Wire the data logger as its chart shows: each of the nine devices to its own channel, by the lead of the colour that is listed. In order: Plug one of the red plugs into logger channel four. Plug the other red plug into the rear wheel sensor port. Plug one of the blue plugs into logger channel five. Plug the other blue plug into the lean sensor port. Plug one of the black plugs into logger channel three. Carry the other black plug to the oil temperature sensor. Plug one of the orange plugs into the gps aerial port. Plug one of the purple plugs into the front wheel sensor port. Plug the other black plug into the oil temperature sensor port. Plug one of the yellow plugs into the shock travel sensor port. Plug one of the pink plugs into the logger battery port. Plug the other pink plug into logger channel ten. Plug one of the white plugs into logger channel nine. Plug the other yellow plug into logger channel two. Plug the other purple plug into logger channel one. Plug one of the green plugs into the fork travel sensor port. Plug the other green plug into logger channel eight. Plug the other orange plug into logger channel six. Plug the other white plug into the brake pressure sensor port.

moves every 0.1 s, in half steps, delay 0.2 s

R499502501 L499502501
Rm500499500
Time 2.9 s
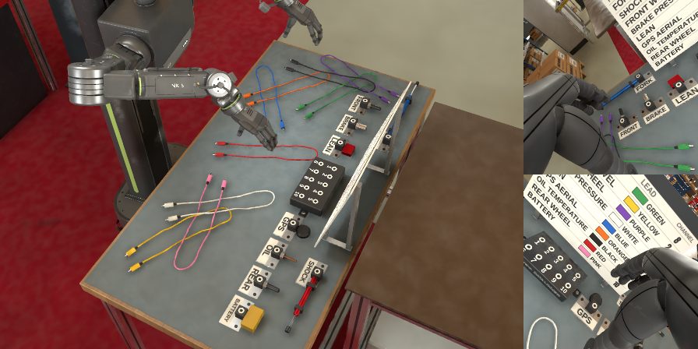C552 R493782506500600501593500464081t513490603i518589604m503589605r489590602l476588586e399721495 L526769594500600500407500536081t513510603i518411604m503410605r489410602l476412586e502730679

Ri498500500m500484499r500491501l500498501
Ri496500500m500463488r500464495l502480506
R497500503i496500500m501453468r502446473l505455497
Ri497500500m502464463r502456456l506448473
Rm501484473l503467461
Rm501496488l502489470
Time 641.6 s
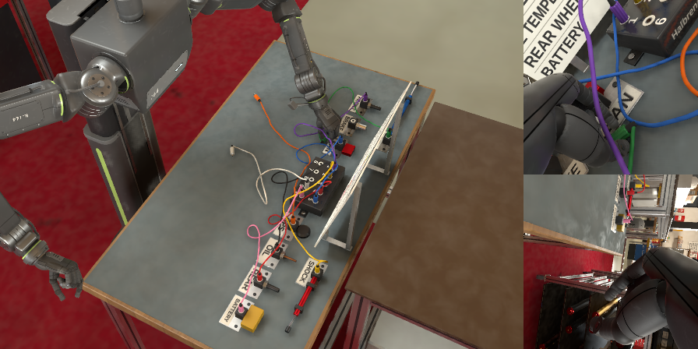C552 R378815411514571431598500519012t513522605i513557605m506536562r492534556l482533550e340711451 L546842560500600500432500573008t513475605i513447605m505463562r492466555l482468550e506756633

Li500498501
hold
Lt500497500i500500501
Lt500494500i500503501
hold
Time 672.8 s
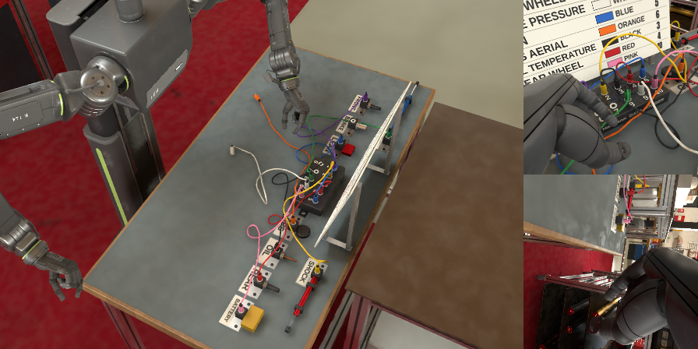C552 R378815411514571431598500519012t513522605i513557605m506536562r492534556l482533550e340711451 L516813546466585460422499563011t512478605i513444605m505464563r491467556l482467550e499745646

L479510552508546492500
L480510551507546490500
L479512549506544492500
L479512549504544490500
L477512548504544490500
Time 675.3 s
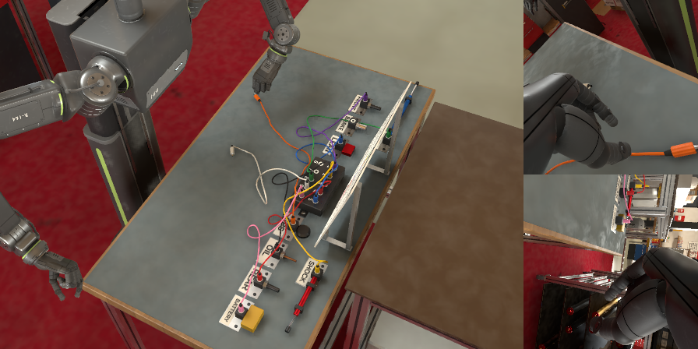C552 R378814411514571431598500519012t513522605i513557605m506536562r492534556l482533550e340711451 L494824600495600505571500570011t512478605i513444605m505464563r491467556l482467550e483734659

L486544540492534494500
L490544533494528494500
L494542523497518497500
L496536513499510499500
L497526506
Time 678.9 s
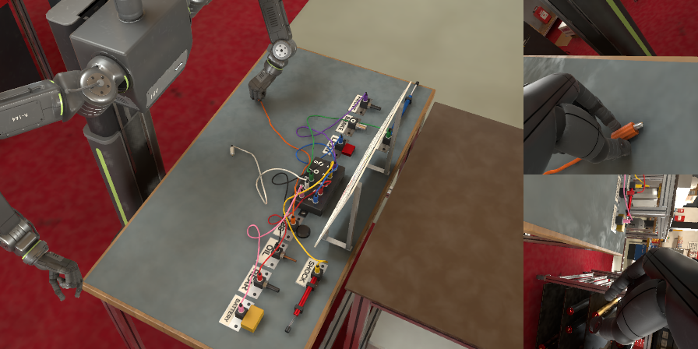C552 R378815411514571431598500519012t513522605i513557605m506536562r492534556l482533550e340711451 L491842608500600501587499549005t513475606i514452606m505464563r491467556l482467550e489741654

Li501507497m500500497l500500498
L499514501503500503500t500487497i501508498r500500497
L499512501508500506500m500500497l501500498
L497512503516500510500m500500497r500500497l501500498
L497512503523500514500
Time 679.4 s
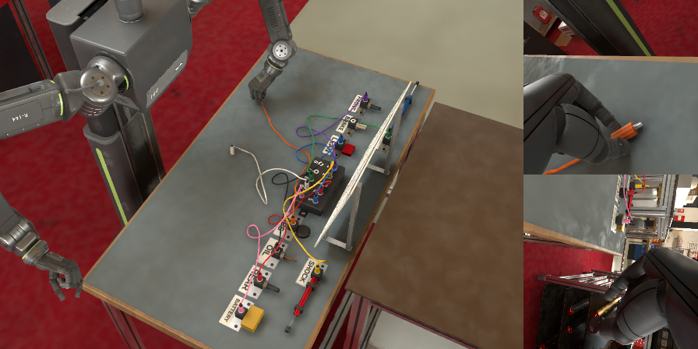C552 R378815411514571431598500519012t513522605i513557605m506536562r492534556l482533550e340711451 L491842608499600502587499549003t512474606i513453606m505464559r491467553l482467548e490741654

L499512504528500517500
L499512504532500521500t503489497m500499498r500499498l500499499
L499512504535500521500
L499514501535500521500
L499514501534500520500
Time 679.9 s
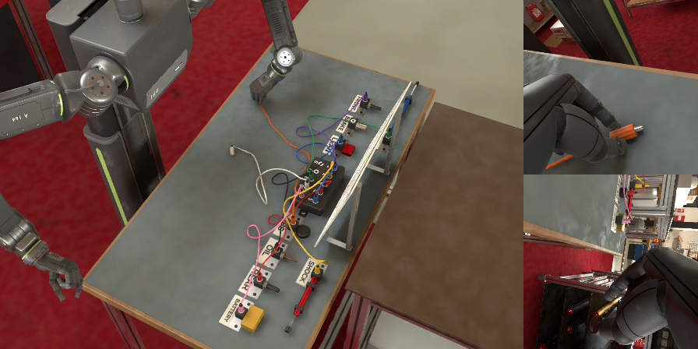C552 R378815411514571431598500519012t513522605i513557605m506536562r492534556l482533550e340711451 L491842609487597523587500549003t511472605i513451607m505463556r492466550l482467546e495745649

L500514500531500517500
L500514500527500516500
L499514499520500511500
L497514500513500507500
hold
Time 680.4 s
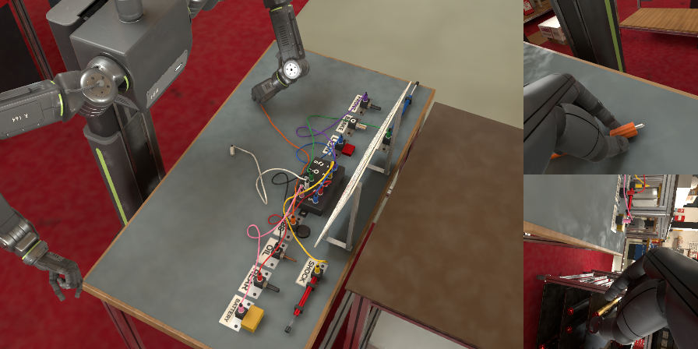C552 R378815411513571431598500519012t513522605i513557605m506536562r492534556l482533550e340711451 L490842609476588541587500549002t513472605i513451607m505463556r492466550l482466546e500750643

hold
L499512504
hold
L499508499i502511496r500499499l500499499
L500502492m500500499
L501490476500498500500
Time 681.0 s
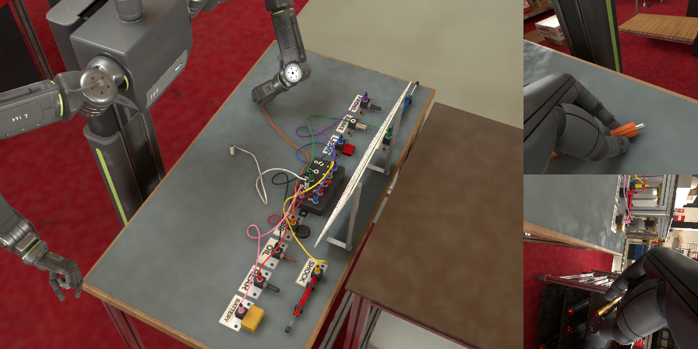C552 R378815411514571431598500519012t513522605i513557605m506536562r492534556l482533550e340711451 L490843609474586545587500549003t513472605i513452607m505463556r492466550l482466545e501751641

L506478458500496500500r500499499l500500499
L511466441500490500500m500500499e516488487
L516456425500484500500
L520452418497476500500
L523450412494470497500
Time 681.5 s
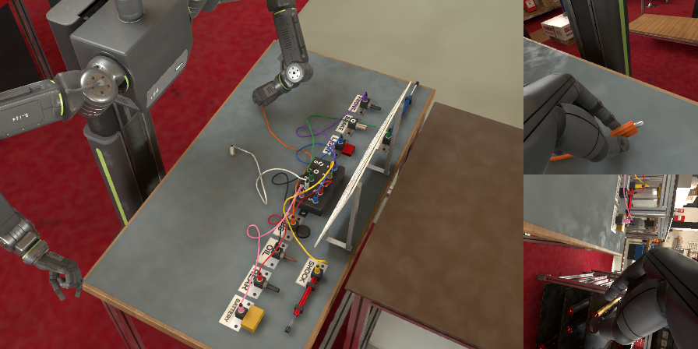C552 R378815411513571431598500519012t513522605i513557605m506536562r492534556l482533550e340711451 L492836599472586544584500554003t514472605i513452606m505462554r492464549l482466544e503750639

L526456415489466491500
L527462422483466486500
L526470432479466482500
L521474442476468476500
L520478449476472473500
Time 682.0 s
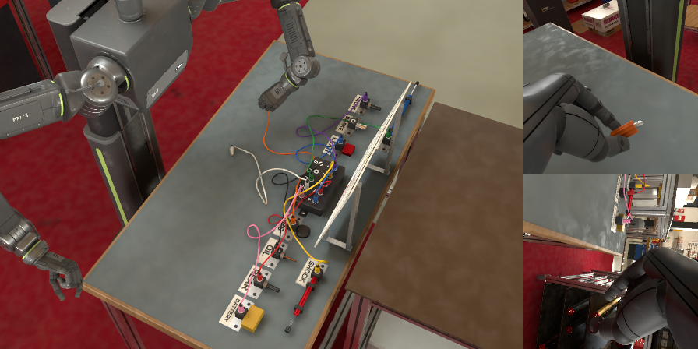C552 R378815411513571431598500519012t513522605i513557605m506536562r492534556l482533550e340711451 L498825581470591529570500572003t514472605i513452606m505462554r492464549l482466544e504747640

L518480456476474470500
L518484459477476469500
L517488460476476467500
L517492460477478466500
L517492463479480465500
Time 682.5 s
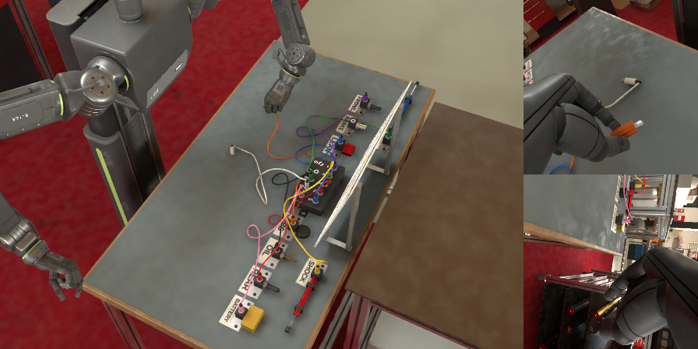C552 R378815411513571431598500519012t513522605i513557605m506536562r492534556l482533550e340711451 L502819569488599509554500584003t514472605i513452606m505462554r492464549l482466544e500743645

L517492466480480463500
L516492465480482463500
L517494463482484462500
L520494463480486460500
L520496463482488459500
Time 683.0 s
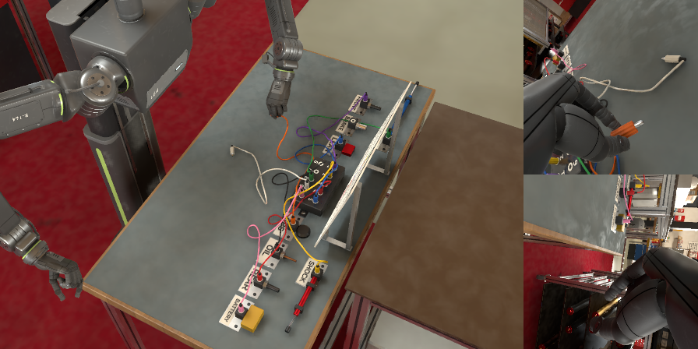C552 R378815411513571431598500519012t513522605i513557605m506536562r492534556l482533550e340711451 L507816561515599494541499591003t514472605i513452606m505462554r492464549l482466544e497741649

L520498463482488459500t500490498i502512496r500500499
L517500460485490459500
L517502460483492458500
L517504463485494456500
L520506466485496456500e503536486
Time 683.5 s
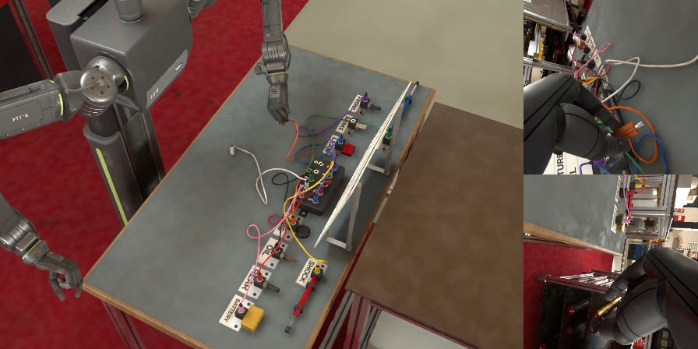C552 R378815411513571431598500519012t513522605i513557605m506536562r492534556l482533550e340711451 L513813552544588485533499594003t513473606i514452606m505462554r492464548l482466544e497745648

L523506466485498456500
L527508468485498456500
L528512466486498455500
L530516465486498455500
L531522463486500455500
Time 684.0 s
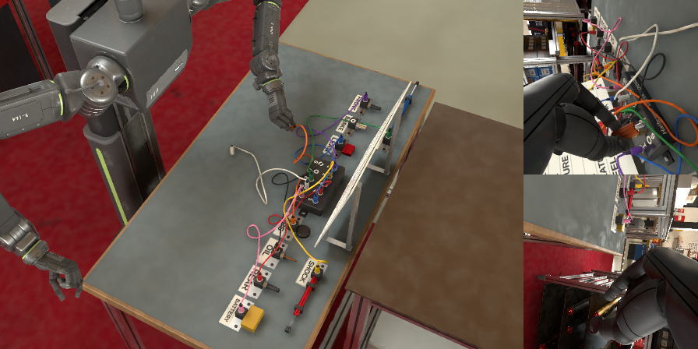C552 R378815411513571431598500519012t513522605i513557605m506536562r492534556l482533550e340711451 L518813544570568477531500595003t513473606i514453606m505462554r492464548l482466544e497753644

L535526462486500455500
L544534456487500459500
L557546449489500466500
L561558451492498477500e503564443
L555568462
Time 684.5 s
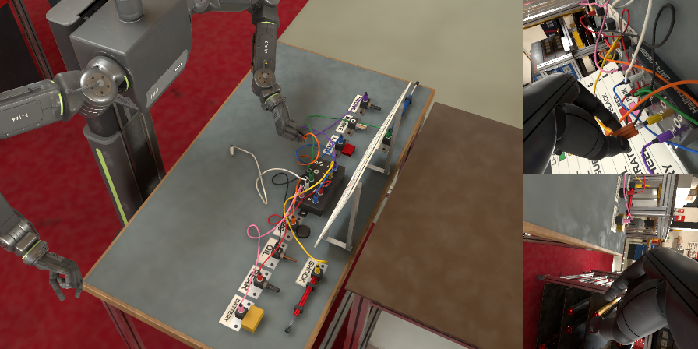C552 R378815411513571431598500519012t513522605i513557605m506536562r492534556l482533550e340711451 L528816534587541471532500595003t513473606i514453606m505462554r492464548l482466544e496768637

L544564476
L530554490501500499500
L518538499
Lt502488497
hold
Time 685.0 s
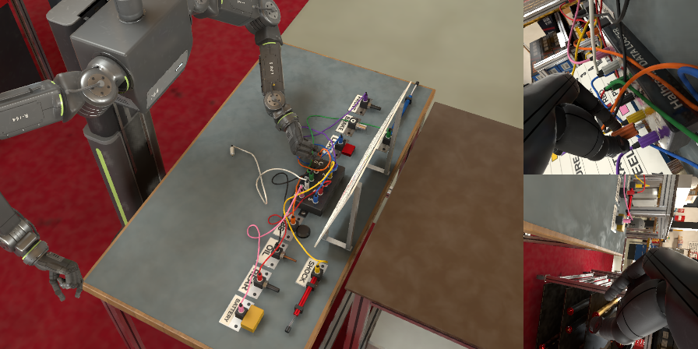C552 R378815411513571431598500519012t513522605i513557605m506536562r492534556l482533550e340711451 L537827529589536471531500595003t513473606i514453606m505462554r492464548l482466544e496776629

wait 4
L500506503
hold
hold
hold
L503508500
L506510497
L508512494
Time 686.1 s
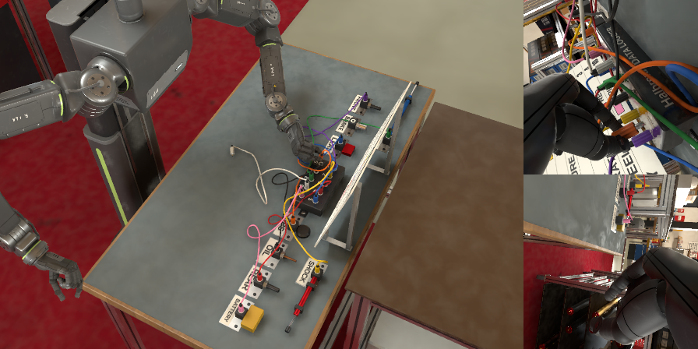C552 R378815411514571431598500519012t513522605i513557605m506536562r492534556l482533550e340711451 L537827529589536471531500595003t513473606i514453606m505462554r492464548l482466544e496776629

L507512496
L506514497
L503514500
L500516500
L499516501
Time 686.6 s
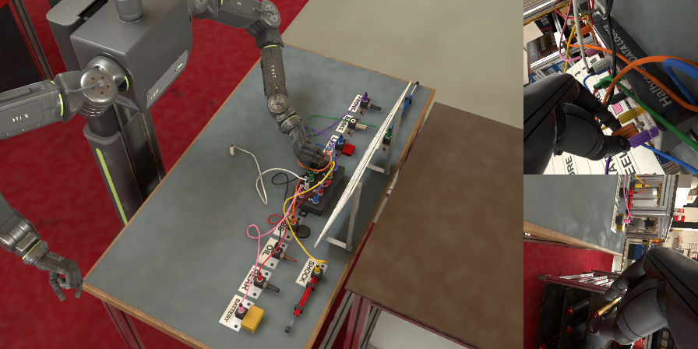C552 R378815411513571431598500519012t513522605i513557605m506536562r492534556l482533550e340711451 L539828528589536471531500595003t513473606i514453606m505462554r492464548l482466544e496777627

L499516501
L499512504
L497510506
L496510507
L496510507
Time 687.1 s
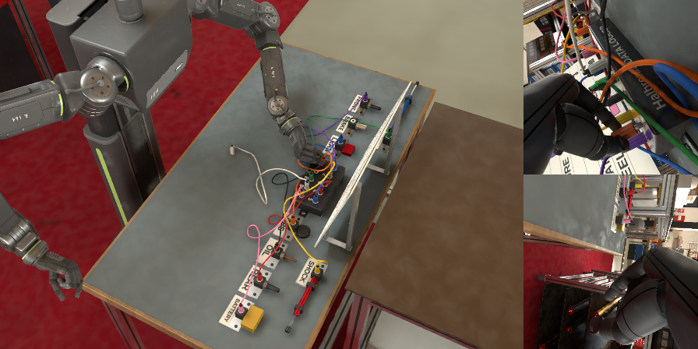C552 R378815411514571431598500519012t513522605i513557605m506536562r492534556l482533550e340711451 L539829528589536471531500595003t513473606i514453606m505462554r492464548l482466544e495778627

L496510507
L497510506
L499512504
hold
hold
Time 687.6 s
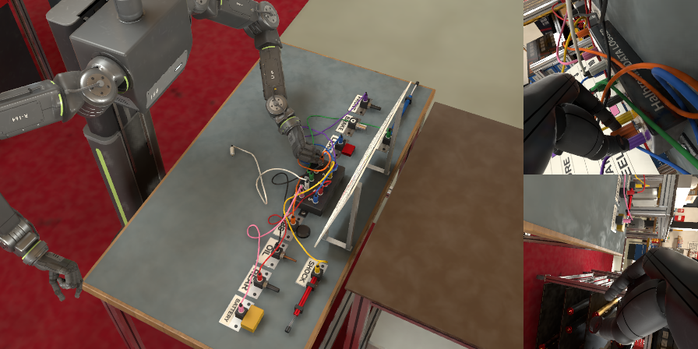C552 R378815411514571431598500519012t513522605i513557605m506536562r492534556l482533550e340711451 L538830528589536471531500595002t513472606i514452606m505462554r492464548l482466544e495778628

L501510504
hold
hold
L500510506t503487496i502514495
L500512508t504481493i504520491
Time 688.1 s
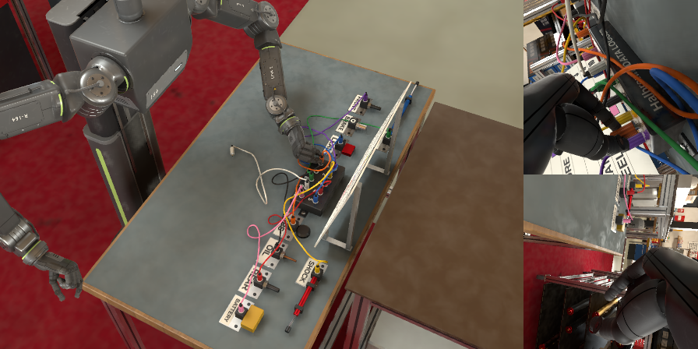C552 R378815411514571431598500519012t513522605i513557605m506536562r492534556l482533550e340711451 L538830529589536471531500595002t513472606i514452606m505462554r492464548l482466544e495778628

L500516508t504476490i505524488
L501520507m500500499l500499499
L501524507t503477491
L500526506r500499499
L500526506
